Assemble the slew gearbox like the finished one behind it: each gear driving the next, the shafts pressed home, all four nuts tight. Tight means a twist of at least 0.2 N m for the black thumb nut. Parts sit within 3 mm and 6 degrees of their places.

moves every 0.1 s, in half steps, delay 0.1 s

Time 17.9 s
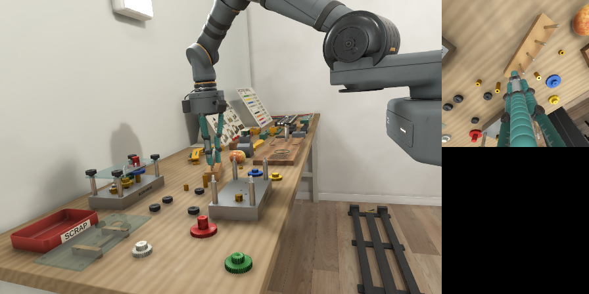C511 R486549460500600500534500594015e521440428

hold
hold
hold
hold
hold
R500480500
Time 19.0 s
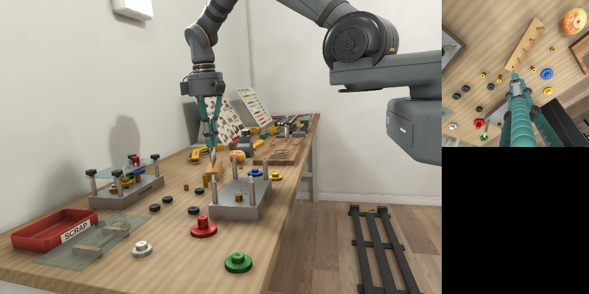C511 R486534460499600501534500594006e525433424

R511436454
R519472419
R522500400e519472422
R524514397
R524518400
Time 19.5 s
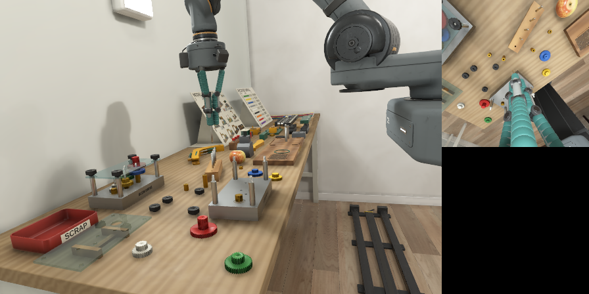C511 R490520444499600500534500594006e533424410

R524518401
R524518400
R524518400
R524524401
R522532409
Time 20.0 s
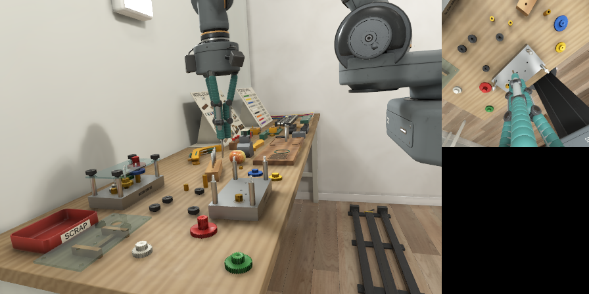C511 R497525416500600500534500594006e539419391

R514552435
R508568464
R503560486
R501540498
R500518500
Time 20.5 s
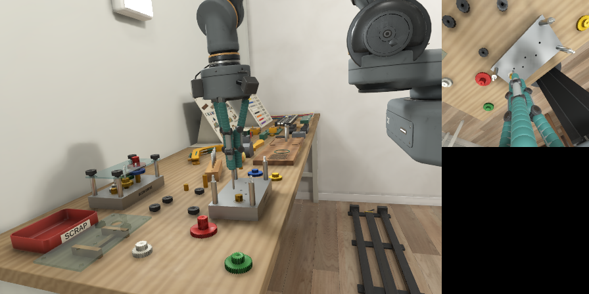C511 R501539401501600500534500594006e534421385

R501504498
hold
hold
hold
R500502500
R500504500
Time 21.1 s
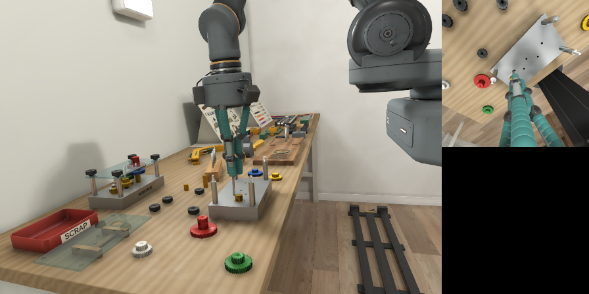C511 R501542401500600500534500594006e533422386

R500506500
R500508500
R500510500
R500510500
R500500500
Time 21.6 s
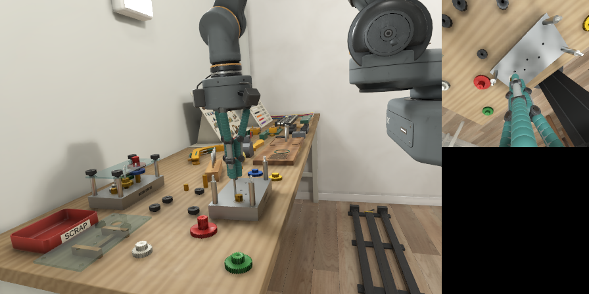C511 R501543401499600500534500594003e532422386

hold
hold
hold
hold
hold
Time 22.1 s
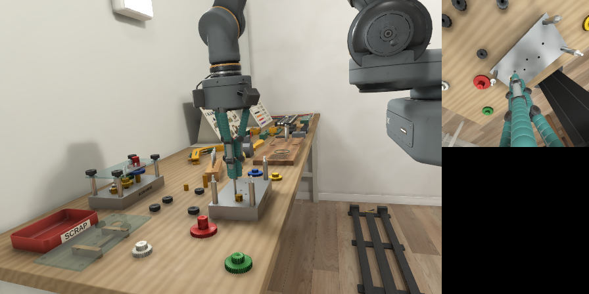C511 R501543401500600500534500594003e532422386

R502498501
R504496502
R504502502
R502508501
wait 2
R497500501
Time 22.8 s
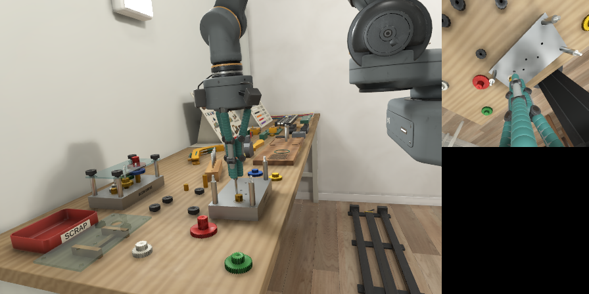C511 R501543401500600500534500594003e532422386

R495498502
R496500500
R498506499
hold
hold
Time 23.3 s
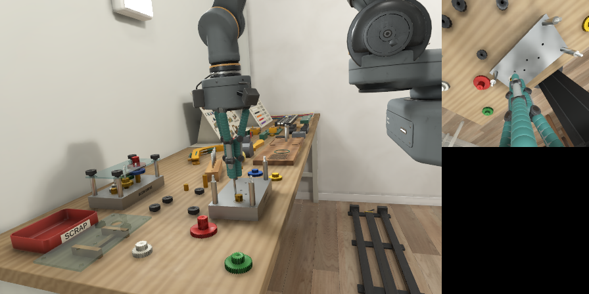C511 R500543401500600500534500594003e532422386

R499500497
R501498494
R503500495
R501504498
R500506500
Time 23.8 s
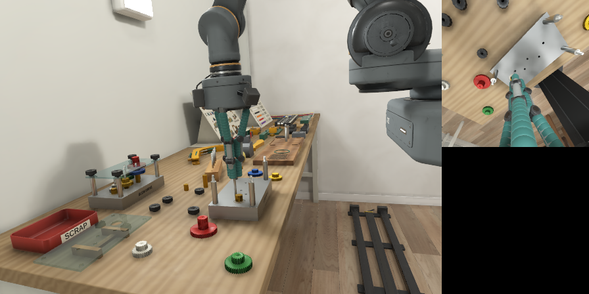C511 R501543401500600500534500594004e532422386

hold
hold
R499500502
R496498503
R496500503
R499504502
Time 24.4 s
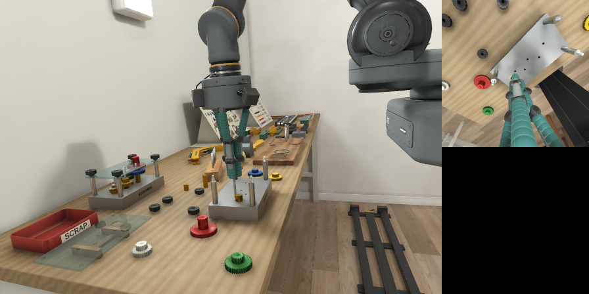C511 R500543401500600500534500594003e532422386

R500506500
hold
hold
R502500501
R504498505
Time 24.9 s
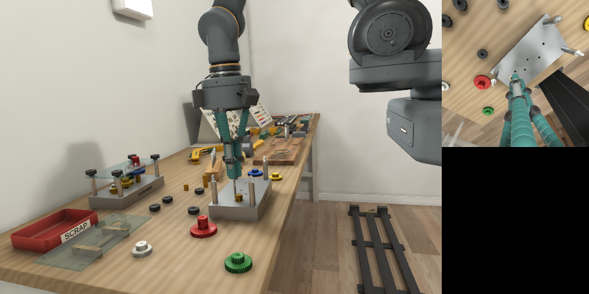C511 R500543401500600500534500594003e532422386

R503500504
R502504501
R500506500
hold
hold
R501500498
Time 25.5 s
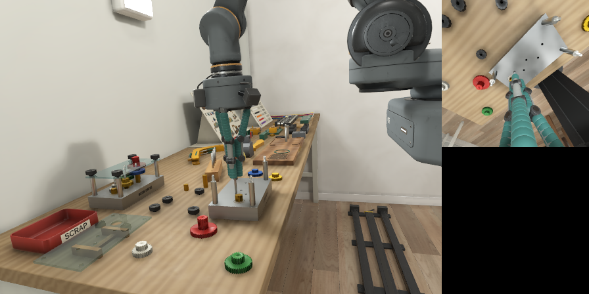C511 R501543402500600500534500594003e532422387

R500498496
R500500496
R501504498
R500506500
hold
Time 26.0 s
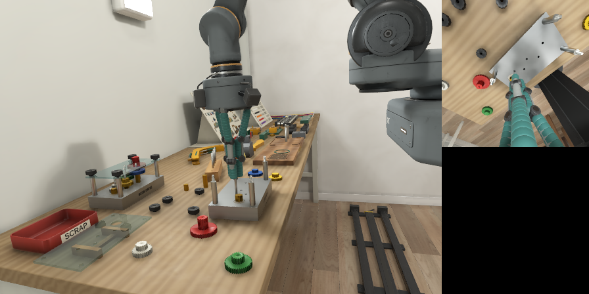C511 R501543401500600500534500594003e532422386

hold
hold
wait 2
R500502500
hold
R500502500
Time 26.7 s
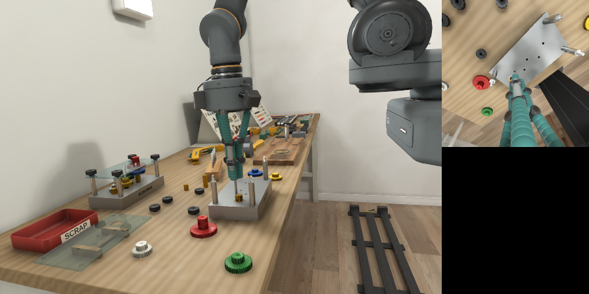C511 R501544401500600500534500594004e532422386

hold
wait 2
R500506500
R500512500
R500514500
R500514500
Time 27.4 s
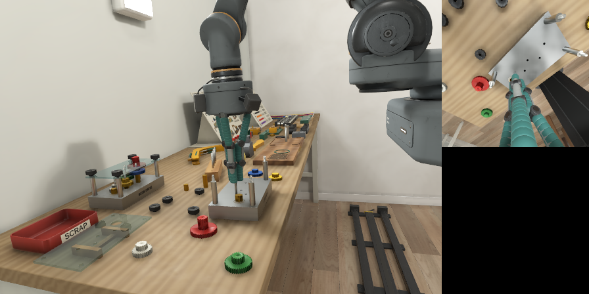C511 R501546401500600500534500594003e531423387

R500512500
R501510498
R501510498
hold
R501504498
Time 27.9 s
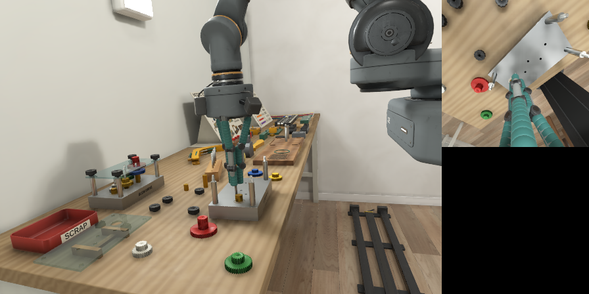C511 R501547401500600500534500594003e529424387

R501498498
hold
hold
R501498498500500500510
R501498498500500500508
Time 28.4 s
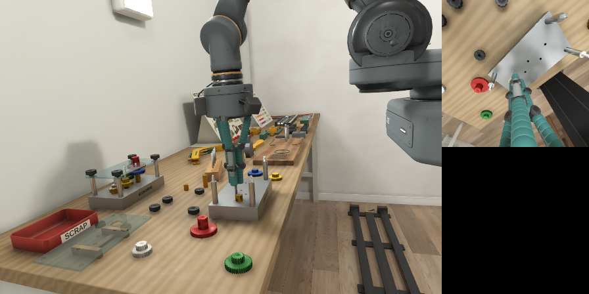C511 R501547401500600500534500594005e530424387

R500498500
hold
R499496502
R500480500
R500458500
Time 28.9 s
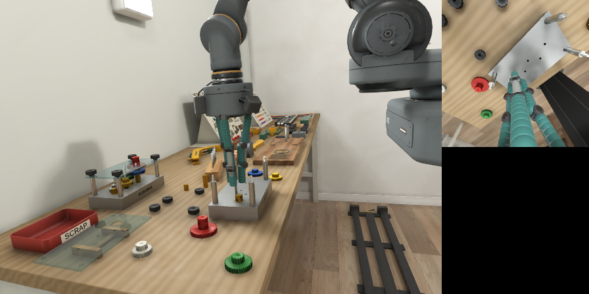C511 R501546401500600500534500594014e530424387

R499432502
R498416512498498499505
R492436544
R484468576
R479498593
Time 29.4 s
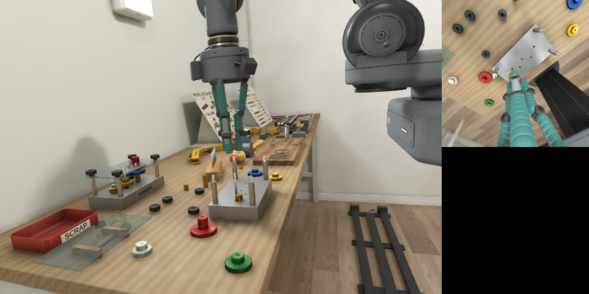C511 R500529407500600500533500594019e540418385

R479516598
R481522599
R481520599
R481520599
R480522601
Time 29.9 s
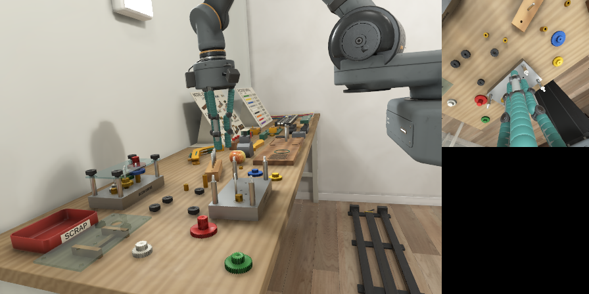C511 R494533434501600499533501594019e532423405

R481522599
R480520596
R480518592
R483516582
R488512560
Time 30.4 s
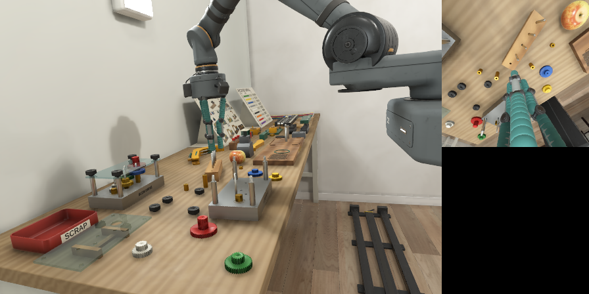C511 R488539462501600499533501594019e525436428

R492508536
R496504516
hold
R499500502
hold
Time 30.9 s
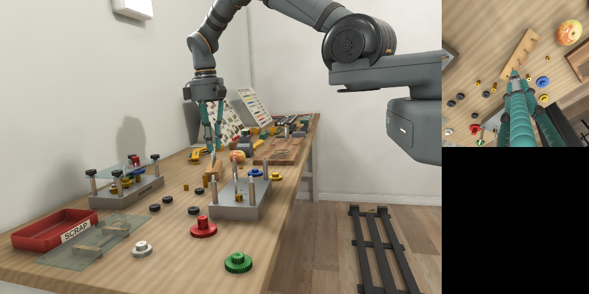C511 R487540467500600499533500594019e524439432

hold
R494510499
R489520499
R491530500
R497536501
R502530501
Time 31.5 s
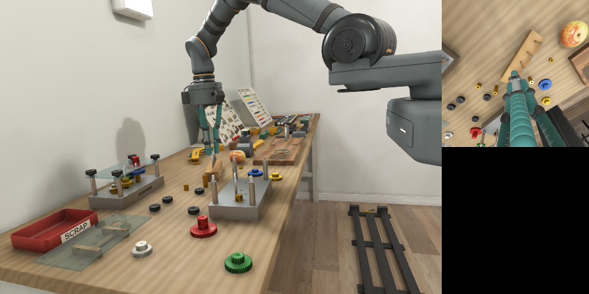C511 R485544467500600500533500594019e522441433

R500520500502502501500
hold
R500502500
hold
R502500501500498500481
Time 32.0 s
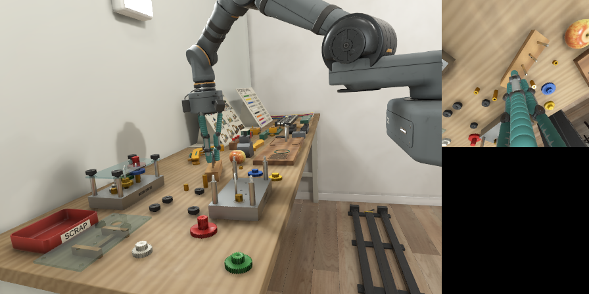C511 R485549467500600500534500594019e521443434

R500500500
R500500500500500500500
hold
R500500500
hold
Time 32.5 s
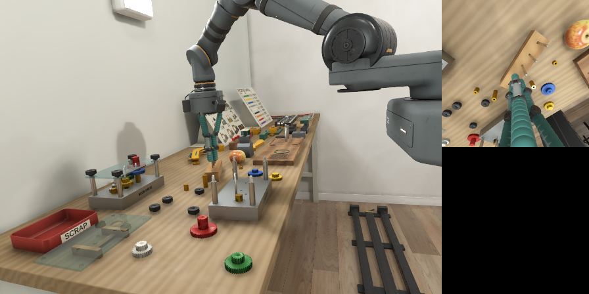C511 R485549467500600500533500594004e521443434

hold
hold
R500476500
R500450500
R503422495
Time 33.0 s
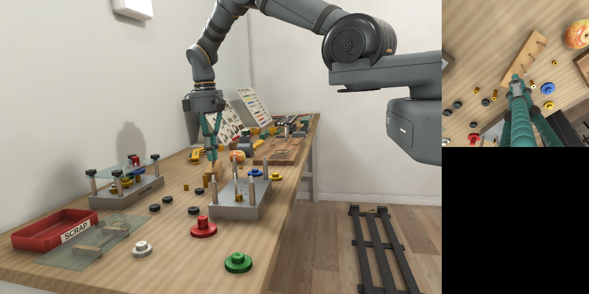C511 R485547468500600500533500594004e522442433

R505406487
R514418457498498499500
R523444424498496499500
R530464402499496497500
R534476395499496497500e529460413
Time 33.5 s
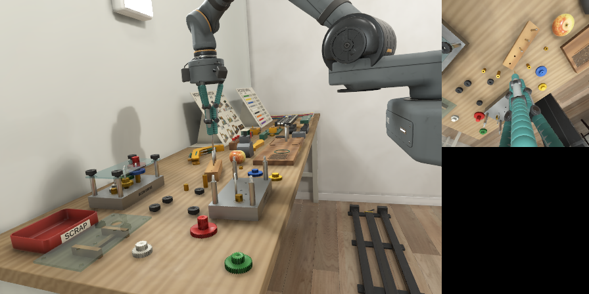C511 R488527459499600500532500595004e529429422

R534482394499496497500
R534482394497496496500
R534482394497496496500
R534484395498496499500
R534484394498496499500
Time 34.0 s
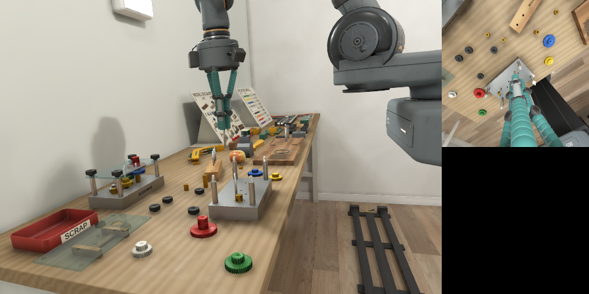C511 R498521430499600501528500596004e540419399

R533492397497496496500
R526528418497496496500
R517566443499496497500
R509588471498496499500
R503588490
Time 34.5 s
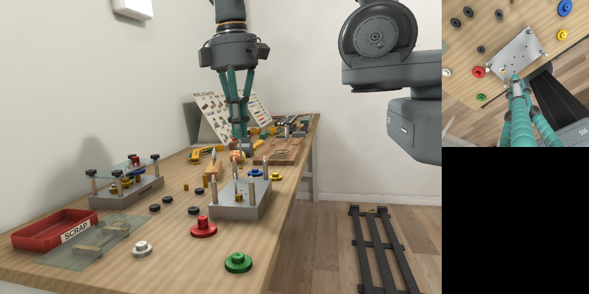C511 R506526406500600500524499597004e546416384

R503568499
R502544501
R500520500
hold
R500500500
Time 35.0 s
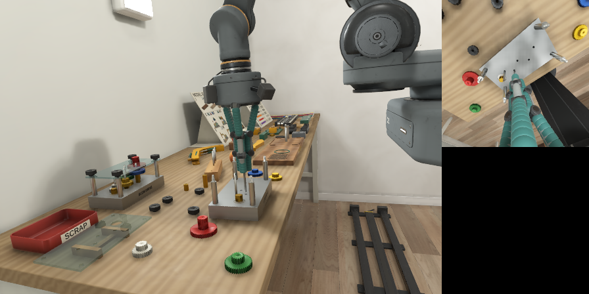C511 R506542405500600500523500597004e536420389

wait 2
R500502500
hold
R500506500
R501510498
R501510498
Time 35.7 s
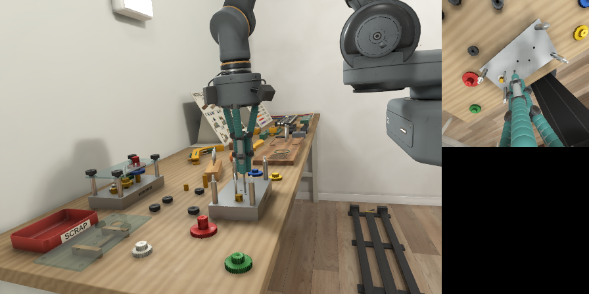C511 R506543405500600500523500597004e535420390

R500508500
hold
R500502500
hold
hold
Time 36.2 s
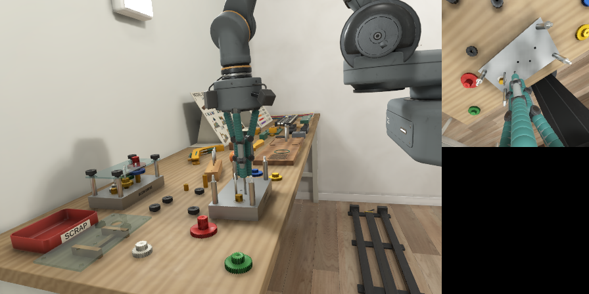C511 R506544405500600500523500597004e534421390

R500504500
R500510500
R500514500
R500516500
R500512500
R500512500
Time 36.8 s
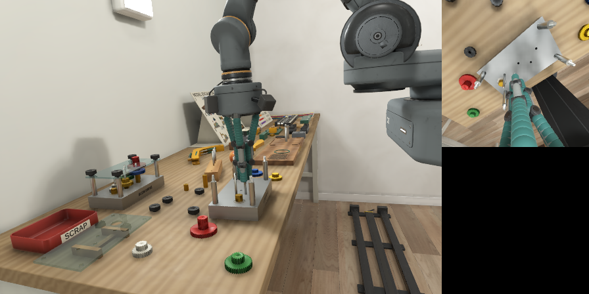C511 R506547405500600500523500597004e532422391

hold
hold
R500504500
R500498500
hold
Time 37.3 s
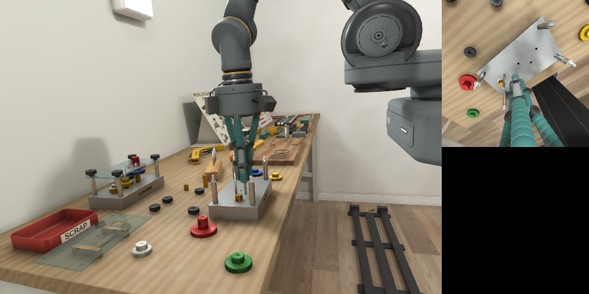C511 R506547405500600500523500597004e532422391

hold
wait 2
R500498500500500500510
R500498500500500500508
hold
hold
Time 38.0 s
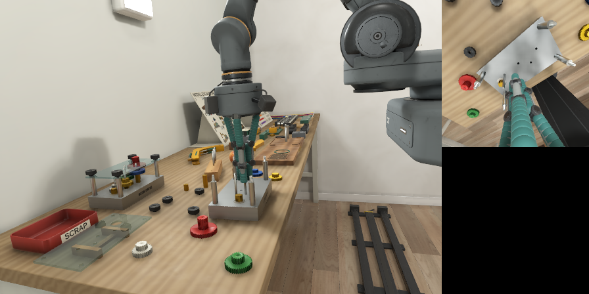C511 R506547405500600500523500597009e532422391

R500488500
R500468500
R499440502
R497414505
R491422529500500500505
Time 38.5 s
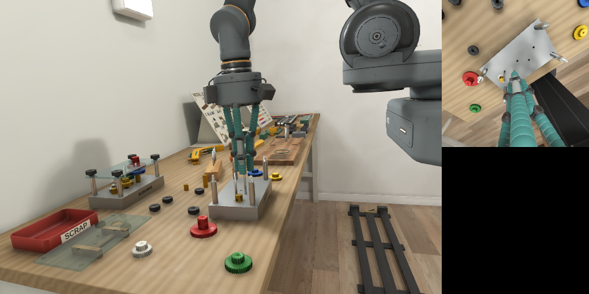C511 R506540405500600500523500597014e538419389

R483458566
R475492593
R469512604
R472520603
R473522601
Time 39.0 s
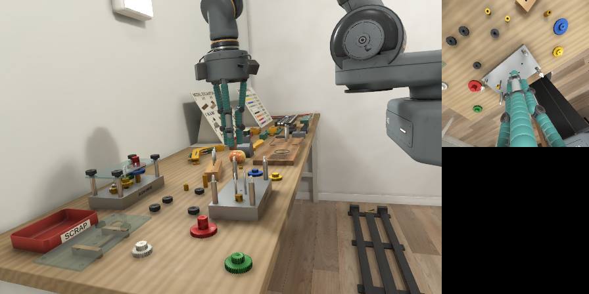C511 R501530424500600500523500597019e538419398

R473520601
R472520603
R472522603
R473522601
R472520598
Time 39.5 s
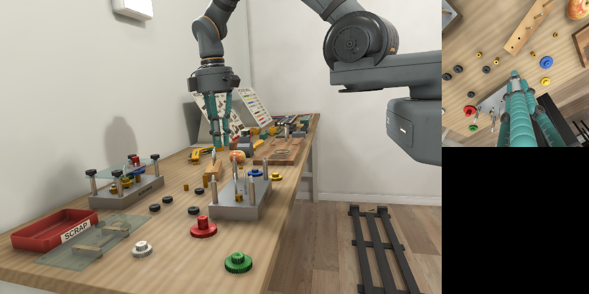C511 R493535451501600499523501597019e529429420

R473518592
R478516575
R485512553
R491506529
R496502512
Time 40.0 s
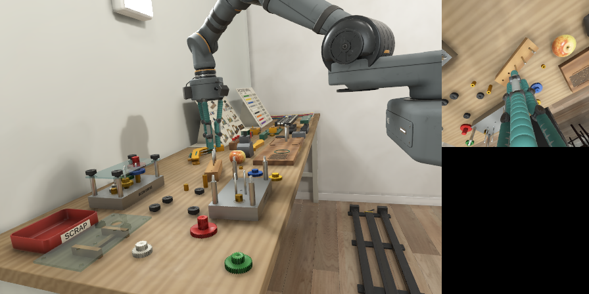C511 R487540473501600499523501597019e524441437

hold
hold
hold
R500510500
R498520499
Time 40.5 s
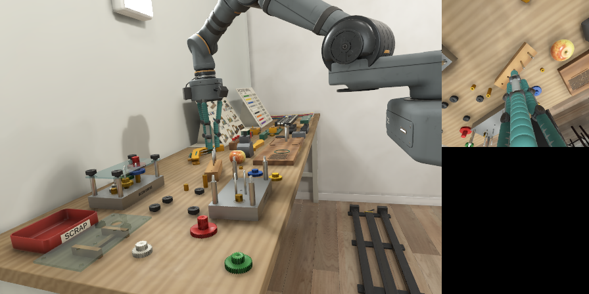C511 R486540475500600500523500597019e524442438

R498532499
R500536500
R502530501
R502518501
R500508500
